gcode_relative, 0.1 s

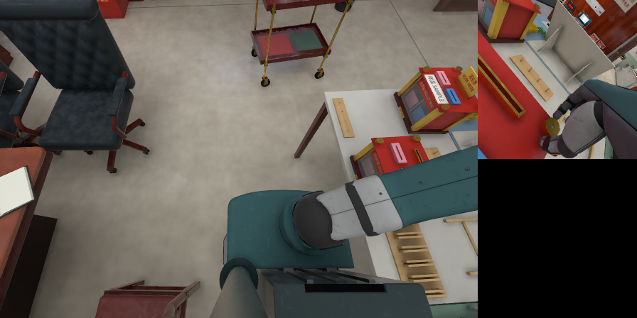R 188 -549 1005, -2 0 -100, 23 -97 -1, 19, tips 15 23 124, 15 71 125, 6 44 74. Base. Head 0 66. Camera 0 173 1716, 41 0 -91, 0 -100 0

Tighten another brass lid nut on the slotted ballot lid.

G91 G1 X0.0 Y0.0 Z0.0 A0.0 B0.0 C0.0 S13.4
M100 (thumb) 0.0 1.1 0.0
M100 (index) 0.0 -1.2 0.0
